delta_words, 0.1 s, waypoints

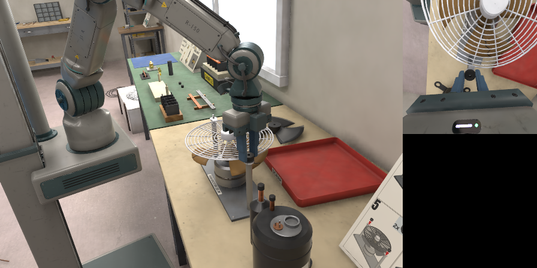R 80 385 655, 1 100 0, 80 0 60, 25. Camera 560, -4 44 90, 100 8 0

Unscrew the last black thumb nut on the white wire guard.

R left 1 tipaway 0 open 14
